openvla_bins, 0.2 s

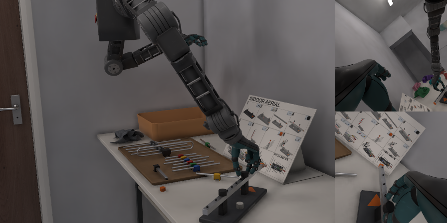R 258 200 1393, 4 98 20, 88 -13 45, 31, tips 14 23 124, 24 68 126, 6 71 125, -9 41 58. L 135 -277 1957, 37 80 -47, -31 58 75, 96, tips 15 12 123, 21 -106 124, 4 -106 125, -13 -107 122. Base. Camera 579, -4 -98 -20

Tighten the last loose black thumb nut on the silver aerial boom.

128 127 128 126 93 120 96 128 129 128 128 128 128 128 127 128 128 127 131 128 128 128 128 128 128 255 128 128 128 128 128 128 128 128 128 128 128 128 128 128 128
